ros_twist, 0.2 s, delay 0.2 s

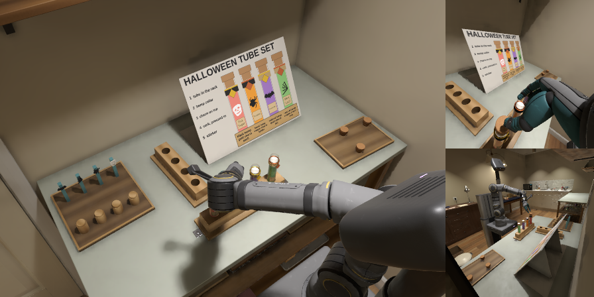R 406 97 202, 50 9 -86, 21 -98 3, 29, tips 13 11 104, 13 67 105, 6 36 62. Base. Camera -71 432 960, 55 -39 -74, -58 -82 0

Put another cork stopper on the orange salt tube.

twist: {linear: {x: -0.014, y: -0.239, z: -0.028}, angular: {x: 0.01, y: 0.00, z: -0.35}}
gripper: {position: 0.029}
thumb: {thumb_x: 0.000, thumb_y: 0.000, thumb_z: 0.000}
index: {index_x: 0.000, index_y: 0.000, index_z: 0.000}
middle: {middle_x: 0.000, middle_y: 0.000, middle_z: 0.000}
cmd_vel: {linear: {x: 0.000, y: 0.000}, angular: {z: 0.00}}
